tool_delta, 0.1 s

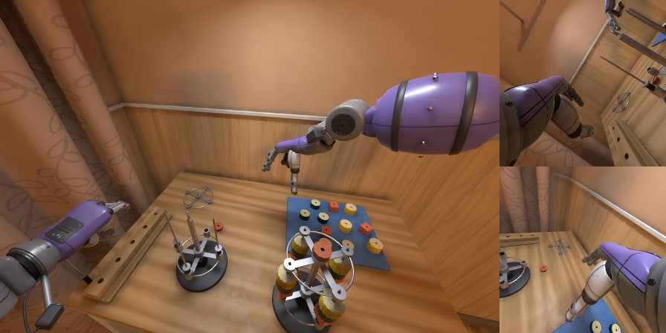R 81 310 395, -22 97 -14, -52 0 85, 96, tips 15 -12 123, 24 104 125, 6 106 125, -10 40 66. L -318 354 286, -12 71 69, -44 58 -68, 29, tips 15 -17 124, 15 -77 125, 6 -44 74, -10 -40 66. Base. Camera 534, 0 57 82, 100 0 0

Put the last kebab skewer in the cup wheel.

R500500500t500500500i499502499m500500500r500500500 L469503512481508456501t501501500i500500500m500500500r500500499 B500500500
